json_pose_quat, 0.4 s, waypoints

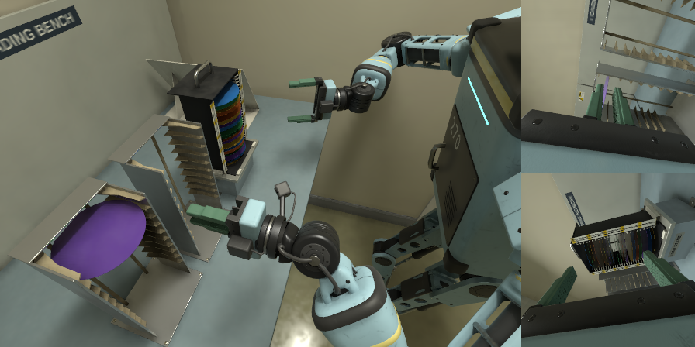R 505 -141 260, 93 37 0, 0 -1 -100, 110. L 562 340 319, 100 0 0, 0 0 -100, 16. Base. Camera 361 543 694, 24 -64 -73, -95 -31 -4
{"right": {"position": [0.505, -0.141, 0.260], "rotation": [0.584, -0.587, 0.396, -0.398], "gripper": 0.110}, "left": {"position": [0.562, 0.340, 0.319], "rotation": [0.499, -0.499, 0.499, -0.502], "gripper": 0.016}, "base": [0.000, 0.000, 0.000]}

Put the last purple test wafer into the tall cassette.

{"left": {"position": [0.586, 0.413, 0.316], "rotation": [0.500, -0.500, 0.499, -0.502]}}
